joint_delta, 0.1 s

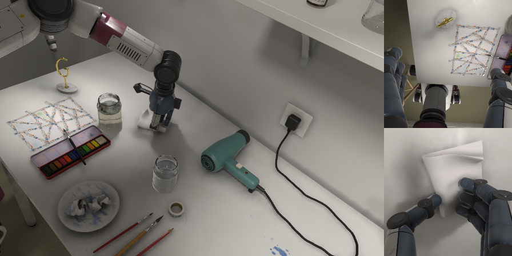R joints 134 -8 -50 71 -117 67 101, 711 -393 759, 1 10 -99, 88 47 5, 26, tips 0 -19 142, 23 26 147, 0 25 146, -23 18 144. L joints 148 7 84 94 120 86 -6, 526 -56 976, 0 0 -100, 0 -100 0, 126, tips 0 76 145, 23 -74 147, 0 -74 147, -23 -74 147. Torso joints 68. Camera 174 -947 1481, 58 45 -68, 69 -71 13

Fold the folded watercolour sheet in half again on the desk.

R499501497493492514508535t500473503i500518500m500520501r500527503 L502500501499501502500500 T499
